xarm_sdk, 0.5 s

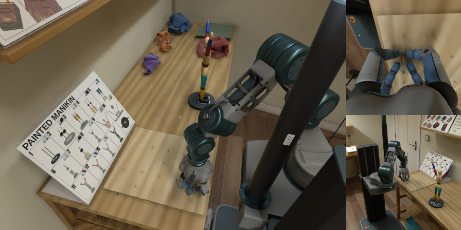R -3 346 30, 8 0 -100, 72 70 5, 31, tips 0 -25 158, 25 0 158, 0 25 158, -25 0 157. Base. Camera -431 306 758, 70 20 -68, 27 -96 0
arm.set_servo_cartesian([-2.5, 346.3, 30.3, 176.8, 3.3, 134.0])
arm.set_gripper_position(163)
arm.move_thumb(0.0, -24.8, 157.6)
arm.move_index(25.0, 0.0, 157.6)
arm.move_middle(0.0, 25.1, 157.6)
arm.move_ring(-24.8, 0.0, 157.3)
base.move(0.0, 0.0, 0.0)

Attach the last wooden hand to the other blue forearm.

arm.set_servo_cartesian([-2.6, 346.3, 30.4, 176.9, 3.3, 134.0])
arm.set_gripper_position(3)
arm.move_thumb(0.0, -13.4, 157.7)
arm.move_index(14.1, 0.0, 157.7)
arm.move_middle(0.0, 14.6, 157.6)
arm.move_ring(-14.5, 0.0, 157.4)
base.move(-0.1, 0.0, 0.0)
